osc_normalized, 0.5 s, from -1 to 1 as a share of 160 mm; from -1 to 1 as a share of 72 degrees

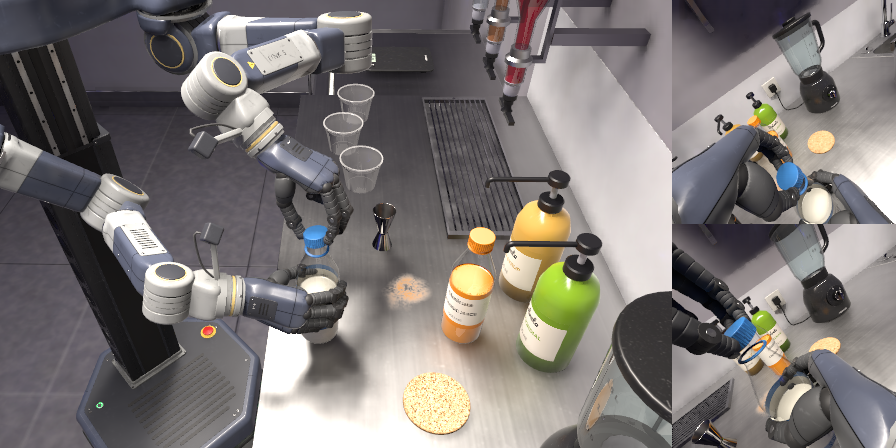R 535 137 111, -8 94 -34, 100 8 0, 44, tips 15 17 124, 21 75 125, 5 78 125, -13 82 121, -27 83 109. L 537 120 227, 23 -5 -97, -85 -50 -17, 27, tips 15 -25 124, 24 -67 125, 6 -66 125, -10 -42 55, -22 -42 51. Camera 962 -244 749, -54 51 -67, 69 72 0

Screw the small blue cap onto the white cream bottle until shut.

[0.000, 0.000, 0.000, 0.000, 0.000, 0.000, 0.39, 0.000, 0.000, 0.000, 0.000, 0.000, 0.000, 0.000, 0.000, 0.000, 0.000, 0.000, 0.000, 0.000, 0.000, 0.000, 0.026, -0.008, -0.031, 0.026, 0.134, -0.001, 0.75, 0.000, 0.000, 0.000, 0.000, 0.000, 0.000, 0.000, 0.000, 0.000, 0.000, 0.000, 0.000, 0.000, 0.000, 0.000]
